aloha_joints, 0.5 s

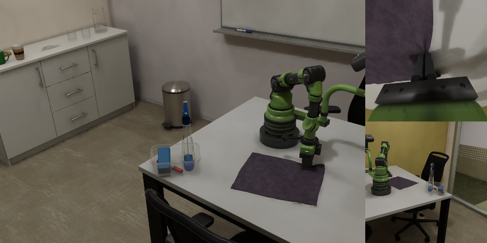R joints -58 57 127 3 -5 129, 127 204 14, 0 0 -100, -95 -31 0, 3. Camera 1471 820 960, -64 -62 -46, -67 74 -6
[-1.017, 1.000, 2.212, 0.058, -0.085, 2.259, 0.03]

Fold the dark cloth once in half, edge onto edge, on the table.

[-0.918, 0.824, 2.103, -0.074, 0.245, 2.126, 0.03]
